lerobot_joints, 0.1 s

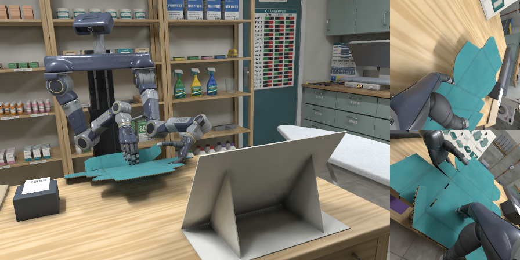R joints -70 22 25 102 -34 -93 35, 405 58 882, -1 0 -100, 100 -1 -1, 96, tips 15 -13 123, 21 106 124, 4 106 125, -13 107 122, -28 104 102. L joints 3 42 27 60 42 -99 51, 595 139 934, -7 -100 -4, -59 1 81, 81, tips 15 1 124, 21 -95 125, 4 -95 125, -13 -95 121, -28 -96 106. Torso joints 580. Base. Camera 1773 -190 1347, -90 36 -25, 38 92 -3
{"right_j1.pos": -70.4, "right_j2.pos": 22.4, "right_j3.pos": 25.2, "right_j4.pos": 101.9, "right_j5.pos": -34.0, "right_j6.pos": -92.8, "right_j7.pos": 34.6, "right_grip.pos": 100, "right_thumb_x.pos": 15.0, "right_thumb_y.pos": -12.6, "right_thumb_z.pos": 122.8, "right_index_x.pos": 20.9, "right_index_y.pos": 106.1, "right_index_z.pos": 124.1, "right_middle_x.pos": 3.7, "right_middle_y.pos": 106.2, "right_middle_z.pos": 124.9, "right_ring_x.pos": -12.5, "right_ring_y.pos": 106.7, "right_ring_z.pos": 121.6, "right_little_x.pos": -28.1, "right_little_y.pos": 104.4, "right_little_z.pos": 102.2, "left_j1.pos": 3.1, "left_j2.pos": 41.7, "left_j3.pos": 26.5, "left_j4.pos": 60.3, "left_j5.pos": 42.0, "left_j6.pos": -99.1, "left_j7.pos": 51.0, "left_grip.pos": 84, "left_thumb_x.pos": 15.2, "left_thumb_y.pos": 1.1, "left_thumb_z.pos": 124.3, "left_index_x.pos": 20.8, "left_index_y.pos": -95.0, "left_index_z.pos": 125.3, "left_middle_x.pos": 3.8, "left_middle_y.pos": -95.0, "left_middle_z.pos": 125.1, "left_ring_x.pos": -12.6, "left_ring_y.pos": -95.4, "left_ring_z.pos": 121.4, "left_little_x.pos": -27.5, "left_little_y.pos": -96.0, "left_little_z.pos": 106.5, "t1.pos": 579.7, "forward.pos": 0.0, "left.pos": 0.0, "turn_left.pos": 0.0}

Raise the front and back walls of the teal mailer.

{"right_j1.pos": -68.7, "right_j2.pos": 24.1, "right_j3.pos": 26.4, "right_j4.pos": 99.6, "right_j5.pos": -31.6, "right_j6.pos": -94.0, "right_j7.pos": 32.8, "right_grip.pos": 100, "right_thumb_x.pos": 15.0, "right_thumb_y.pos": -12.0, "right_thumb_z.pos": 123.0, "right_index_x.pos": 21.1, "right_index_y.pos": 105.6, "right_index_z.pos": 124.3, "right_middle_x.pos": 3.5, "right_middle_y.pos": 107.0, "right_middle_z.pos": 125.0, "right_ring_x.pos": -12.6, "right_ring_y.pos": 106.7, "right_ring_z.pos": 121.6, "right_little_x.pos": -28.2, "right_little_y.pos": 104.3, "right_little_z.pos": 102.2, "left_j1.pos": 3.2, "left_j2.pos": 41.9, "left_j3.pos": 26.5, "left_j4.pos": 60.0, "left_j5.pos": 41.9, "left_j6.pos": -98.9, "left_j7.pos": 50.9, "left_grip.pos": 84, "left_thumb_x.pos": 15.1, "left_thumb_y.pos": 1.4, "left_thumb_z.pos": 124.2, "left_index_x.pos": 20.9, "left_index_y.pos": -94.0, "left_index_z.pos": 125.4, "left_middle_x.pos": 3.8, "left_middle_y.pos": -94.4, "left_middle_z.pos": 125.9, "left_ring_x.pos": -12.6, "left_ring_y.pos": -95.3, "left_ring_z.pos": 121.4, "left_little_x.pos": -27.5, "left_little_y.pos": -96.3, "left_little_z.pos": 107.0, "t1.pos": 579.6, "forward.pos": 0.0, "left.pos": 0.0, "turn_left.pos": 0.0}
